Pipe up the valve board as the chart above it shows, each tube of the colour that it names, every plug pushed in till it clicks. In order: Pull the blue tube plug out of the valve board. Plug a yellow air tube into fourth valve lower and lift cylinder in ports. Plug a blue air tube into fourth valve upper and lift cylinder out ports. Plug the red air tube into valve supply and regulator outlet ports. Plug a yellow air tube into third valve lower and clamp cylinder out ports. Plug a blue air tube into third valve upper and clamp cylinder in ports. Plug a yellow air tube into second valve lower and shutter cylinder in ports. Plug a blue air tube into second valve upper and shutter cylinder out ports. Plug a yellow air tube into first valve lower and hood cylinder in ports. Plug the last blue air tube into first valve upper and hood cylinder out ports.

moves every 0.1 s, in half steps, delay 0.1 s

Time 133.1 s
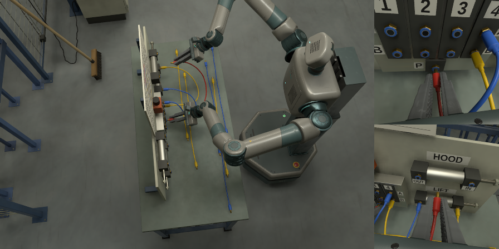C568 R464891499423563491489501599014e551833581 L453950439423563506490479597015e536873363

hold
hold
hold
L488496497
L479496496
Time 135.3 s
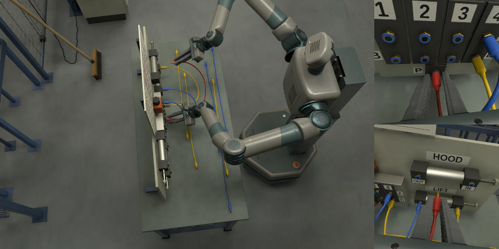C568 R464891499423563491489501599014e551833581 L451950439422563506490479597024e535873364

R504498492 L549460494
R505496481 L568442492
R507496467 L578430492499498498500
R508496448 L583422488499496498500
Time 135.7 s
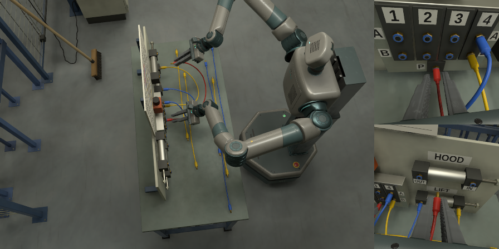C568 R464891497423563491489501599014e551833580 L458943439422562506490479597024e537869361

R509498434502500499500 L588418482498494497500e520432480
R509498424 L587422465498488497500e523432474
R511496420 L583428444496484495500e528434468
R510496419501500502500 L578440421495480494500e533444458
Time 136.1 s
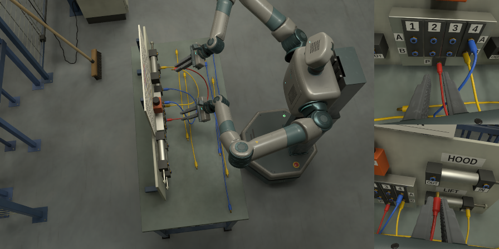C568 R465891487424564491490501599014e546830572 L472930435423563502486480597024e540859357

R511496420 L574450403494476492500e537452450
R511498420 L573458389492474493500e542458447
R511496420 L571460383492472493500e545460444
R511498420 L571460380492470493500
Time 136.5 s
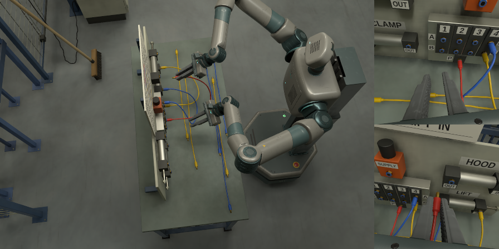C568 R467891474423564492490500599014e541827560 L484922420425566490473484595024e546850349

R511496420e475486420 L571460380491470492500
R511498420 L572462382491470492500
R509496421 L572462382491472492500
R509498421 L571460383492472493500
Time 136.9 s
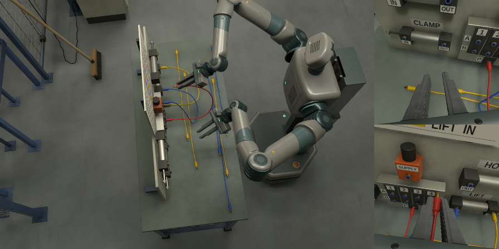C568 R468891460423564492490500599014e537825548 L496916400431568476458489590024e555843339

R509498421 L569462384492472493500
R507500425 L565464395492472493500e558476451
R502502432500500500500 L558468409492476493500
R488510446 L543476435495482494500
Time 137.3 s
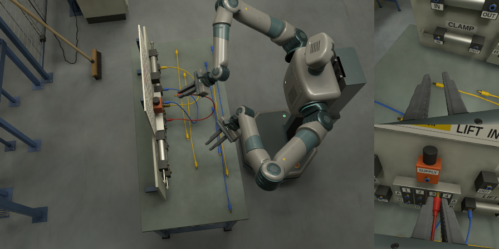C568 R469891447423564492490500599014e534824535 L507910381438569463444494583024e566840328

R472518461 L527486461496488495500
R460528475 L514492482
R454534487
R461540495
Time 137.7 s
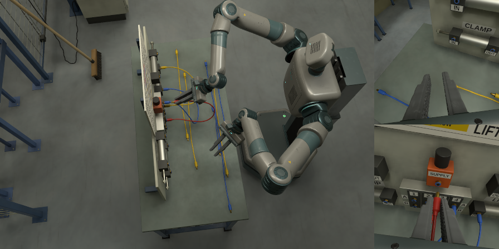C568 R463895440424564492490500599014e531829526 L511908374442570458439497579024e571838324

R469538499
R483526501
hold
hold
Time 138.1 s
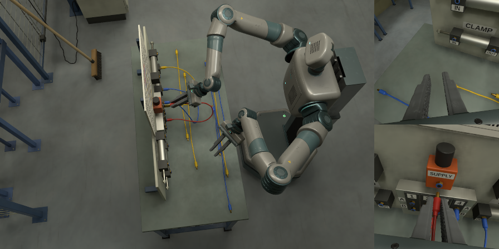C568 R459900440423564492490500599014e529832525 L511908374442570458439497579024e571838324

hold
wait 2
R501498504 L501498504
R502498506 L502498506
hold
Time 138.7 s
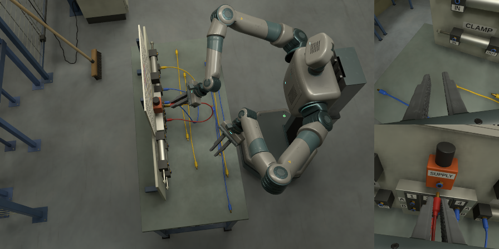C568 R459900440423564492490500599014e528833525 L511908374442570458439497579024e571838324

hold
hold
hold
R494496502502500499500
R486494501e500500490
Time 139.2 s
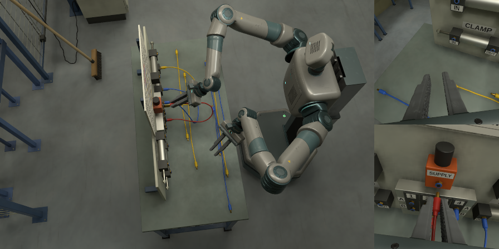C568 R459900440423564492490500599014e528833525 L511908375442570458439497579024e571838324

R483494501
R484496500
R486496501
R484498500
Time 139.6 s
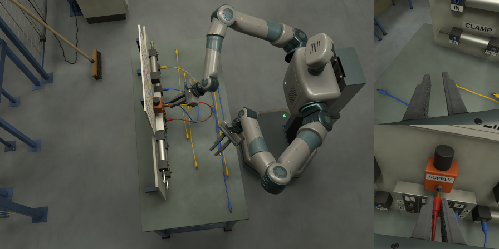C568 R456900440424564493490499599014e529832524 L511908375442570458439497579024e571838324

R484498500
R484498500
R488498501
hold
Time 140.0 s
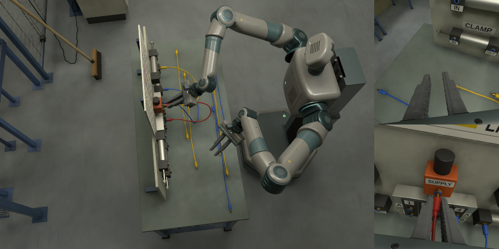C568 R453900439424564493490499599014e528833523 L511908375442570458439497579024e571838324

hold
hold
R487498503
R481498502
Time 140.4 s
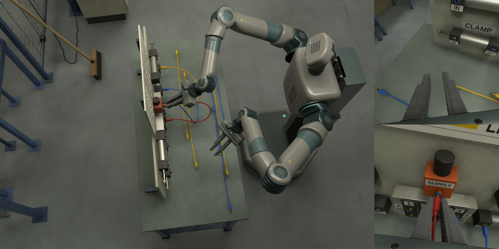C568 R453900439424564492489499599014e528834523 L511908375442570458439497579024e571838324

R476498501
R473498501
R473498501
hold
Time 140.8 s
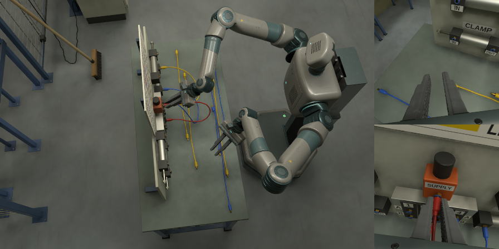C568 R451900439425565493489499599014e527835522 L512907375442570458439497579024e571838325

hold
hold
R494498502
R504498505
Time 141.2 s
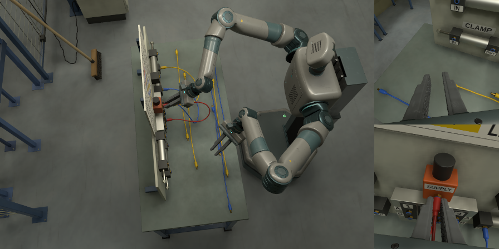C568 R451900439425566493489499599014e527835522 L512907375442570458439497579024e571838325

R505498503
R505498503498500501510
R505498503498500501509
hold
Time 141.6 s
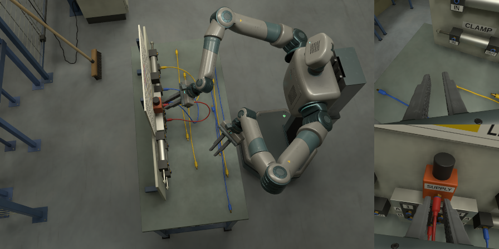C568 R450900439424565492490499599024e527834523 L511908375442570458439497579024e571838324

hold
R507494502 L501498502
R525478506 L493508498500492500500
R549456507500502500500 L482520494500482500500
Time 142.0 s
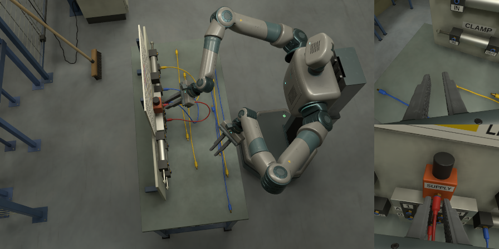C568 R452899439424564492489500599023e528834523 L511908374443570457438497578024e571838325

R569436510500504500500 L477528490500476500500
R580426511499508498500 L474530490500474500500
R582422517499512498500 L474530490500474500500
R581426525499518498500e537436502 L473532488500474500500
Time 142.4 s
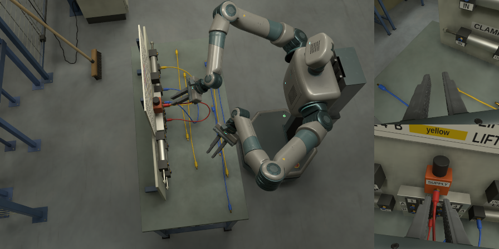C568 R462890441424564494492500600023e531827525 L507913373449570451429497570024e566840328

R567450546500524497500 L474532490500474500500
R549482568500530497500 L474532490500474500500
R527520593499536498500 L474530493499474498500
R511550611499540498500 L473530495499472498500
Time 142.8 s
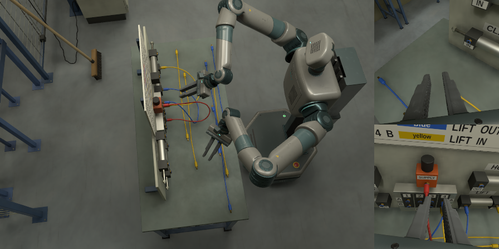C568 R472883448424565504506501600023e537818527 L502918370457570443419497558024e560843333

R500568622499542498500 L476528501500472500500
R497574625498544497500 L479526506500474500500e463516544
R498574626498544497500 L482522509500474500500e464502551
R499574625498544497500 L483522514500474500500e465492558
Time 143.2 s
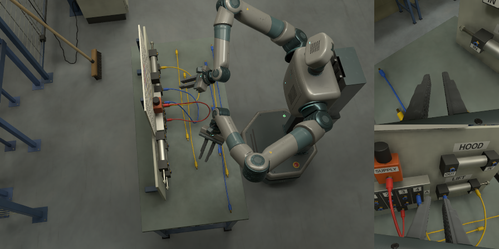C568 R472895470428566523532502595023e535823534 L497924370469571437410498543024e552847341

R501574621499544498500 L481520515500474500500e465498558
R501574614499544498496 L481522515500474500503
R502570603499546498500 L481522515500474500500
R503566592499548498492e480542503 L481522515500474500500
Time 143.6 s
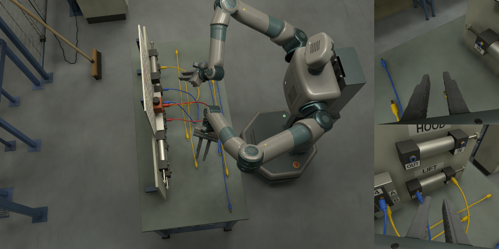C568 R471906488436567537552503585019e533828539 L495927372478571433405499530027e548846348

R506564585499550498500e479542499 L483522514500474500500
R506562579499550498496e479544496 L483522514500474500500
R507564576498548497500 L483524514500474500500
R507562576498548497500 L483526514500474500500
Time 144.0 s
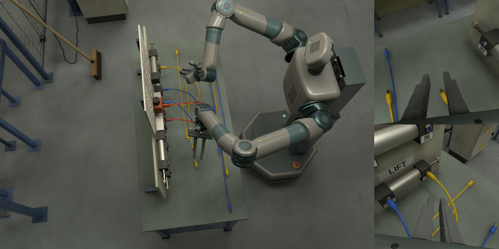C568 R472917502449568553574503567011e530835540 L491931375489571430401499515027e543851355

R507564576498550497500 L486528514500476500500
R507564573499550498496 L489534511500480500500
R508566568499548498500 L493542508500484500500
R508568562499546498500 L500550503500486500500
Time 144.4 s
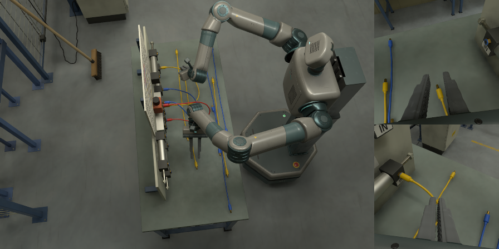C568 R472930516470570565591502540005e526845541 L488938377500571429400500500027e538858363

R508578549497542500500 L503556500500488500500
R509588534497538500500 L506558501500490500500
R508598519499532498500 L503558500500490500500
R506598508499528498500 L503556500500492500500
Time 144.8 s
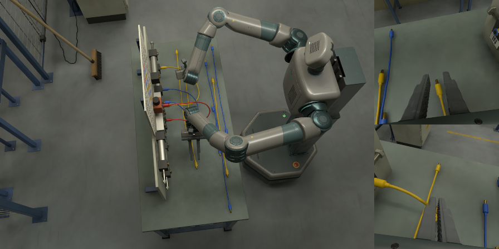C568 R473942522484571569598502520005e524854541 L488946377504571429400500494027e536863365

R506572501 L503540500
hold
hold
hold
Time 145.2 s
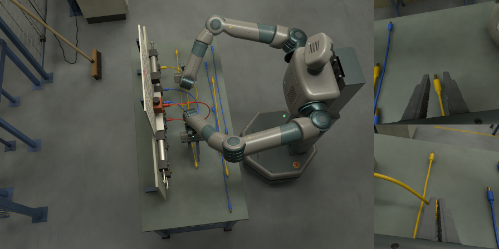C568 R474954523492571570599501510005e521864538 L488953377507570429400500491027e535868366

hold
hold
hold
hold
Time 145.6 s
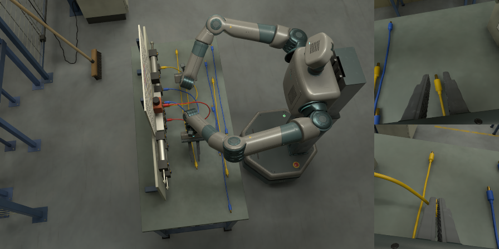C568 R474954523492571570599501511005e521864538 L488953377506571429400500491027e535869366

R502498499 L503498498
hold
hold
hold
L502498499
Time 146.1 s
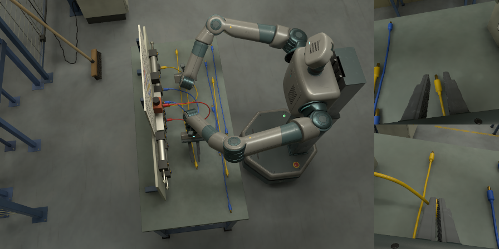C568 R474954522492571570599501511005e521864538 L488953377506571429400500491027e535869366

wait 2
R503470500
R504442505502500499500
R503428513
R503436526
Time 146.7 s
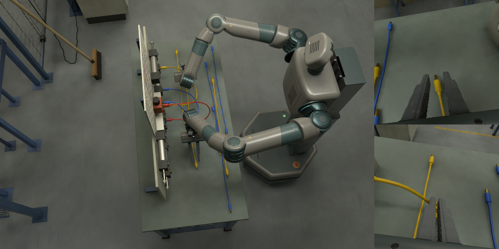C568 R474949523492571570599501511005e521862538 L488953377506571429400500491027e535869366

R500462546e510474525
R499488560e510490535
R499520560
R499544547
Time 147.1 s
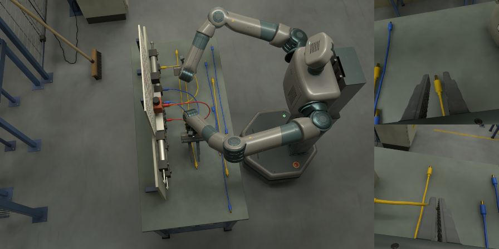C568 R473943530492571570599501511005e523856543 L488953377506571429400500491027e535868366

R500562526
R502568506
R505558481
R507542461
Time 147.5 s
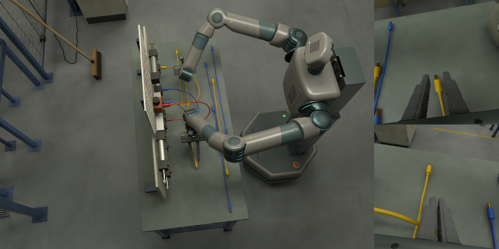C568 R473953534492571570599500510005e523861546 L488953377506571429400500491027e535868366

R508526445
R509518440500500500500
R505510455
R505506473
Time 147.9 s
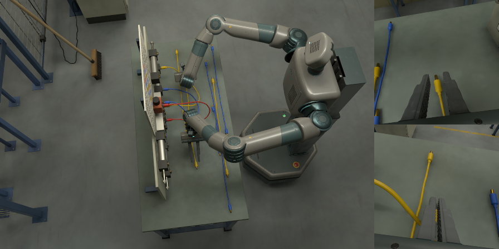C568 R474958526492571570599500511005e521866540 L488953377506571429400500491027e535868366

hold
hold
hold
hold
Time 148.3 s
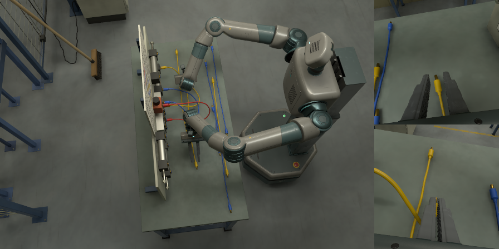C568 R474959524492571570599500510005e520867538 L488953377506571429400500491027e535868366

R501500502500500500522 L505520493501492502500
R501506504 L506538488501486502500
R501516504 L507552487500484500500
R500522503 L506550488500488500500
R501524502 L505542493500492500500
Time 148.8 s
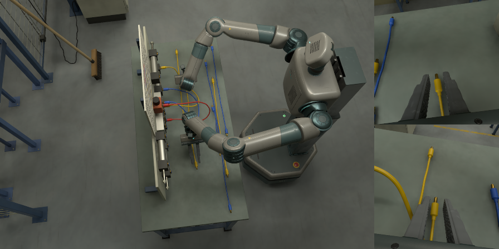C568 R474960524493571570599500510027e520868538 L489958375510571430401500485027e535872366

R503524500500498500500 L503532495
R504522499 L503526498
R502520499 L502522499
R502514499 L503516500
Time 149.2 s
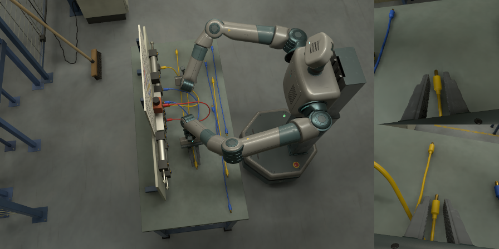C568 R474964525492571570599500511027e520871537 L489964374513571431402500482027e534877367

hold
hold
R503500500500500500473 L503500500500500500473
hold
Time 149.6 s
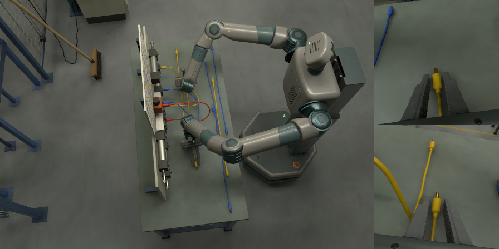C568 R474966524492571570599500511027e520872537 L489966374513571431402500482026e534878368

hold
hold
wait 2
R512472499 L511472504
R525444496 L523444507501502502500
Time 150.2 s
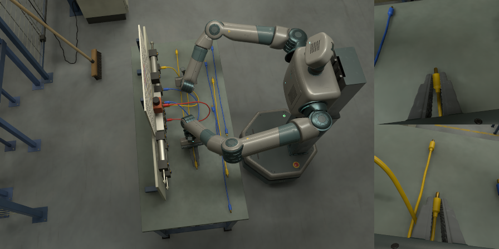C568 R474966524492571570599500511015e520872537 L489966374513571430402500482015e534879368

R542418492500498500500 L541420513501504502500
R559412491500494500500e513432523 L558412518501506502500e513432474
R575412492500490500500 L574414523500510500500e515414483
R587416490502486499500 L585418524499514498500e517408486
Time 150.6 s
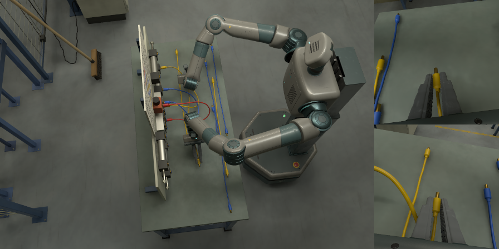C568 R481954523490571570599501514015e522860542 L496954377510571431401499485015e537866363

R594420490502482499500 L592422527499518498500
R594426490502480499500 L592426527500520497500e520444477
R578438489500476500500 L577438523500526497500e519462475
R556452487498472501500 L555452518499532498500
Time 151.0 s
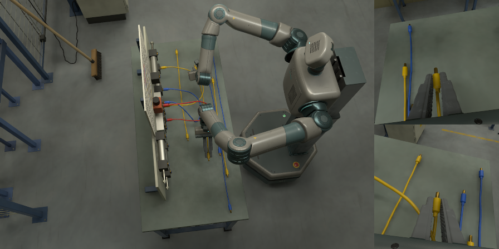C568 R493943522483571569597501523015e525852546 L508943381503571430400499495015e539856360

R531462478497466502500 L528462513499538498500
R514466469497460502500 L509464511499542498500
R504462456495456504500 L499462511500544500500
R501458446495456504500 L494456512500546500500
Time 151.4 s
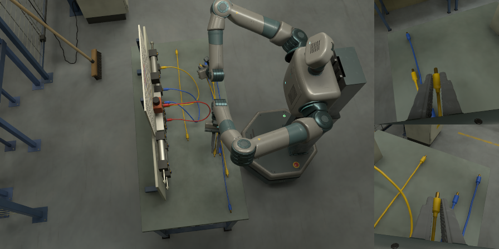C568 R500936518470571563591502541015e528845549 L515936384489571430401500515015e542850357

R500452439494456505500 L494452515498546501500
R500450436494456505500 L492450516498548501500
R499450434494454505500 L491450517498548501500
R498450433494454505500 L488450517500548500500
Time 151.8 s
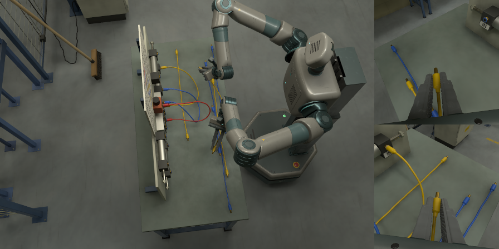C568 R500929509453572551578506563015e530839549 L513929386470571436409499541015e546844354

R491456428494454505500 L481454518500548500500
R482462422495456504500e509476498 L472462517500548500500
R466472415495456504500e503486495 L457472516498548501500
R453480408494454505500e499496493 L441480516498548501500
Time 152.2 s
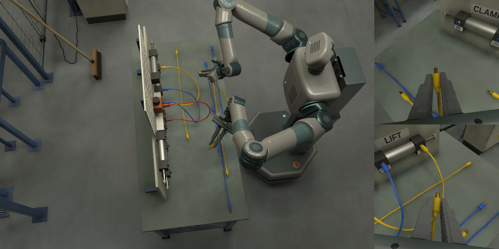C568 R499921497440572534558510581015e533834549 L510921389454570446424499565015e551838348

R444486404494454505500e495506494 L432486518501548502500
R440488402494454505500e492512493 L428488519501548502500
R439490400494454505500e491516495 L426490520501548502500
R438490399494454505500e489520496 L426490520500548503500
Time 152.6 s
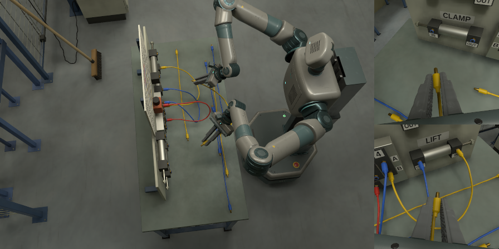C568 R488918480431571513533514593015e532834547 L498918392439570463447499585015e557838340

R438494399491454505500e488524494 L424492519500548503500
R436500400491456505500 L424496519500548503500
R433514402494458505500 L421506519501544502500e514522469
R430528408494462505500 L421518516501540502500
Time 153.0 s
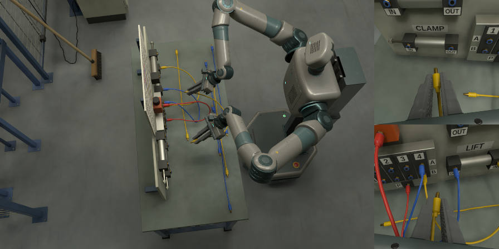C568 R479918465429570495511518598015e530837546 L487918395432570478469500595015e560840335

R432546424495470504500 L425536511501530502500
R436558441495480504500 L429552507500520500500
R442568459 L438564503
R449572471 L446568499500506500500
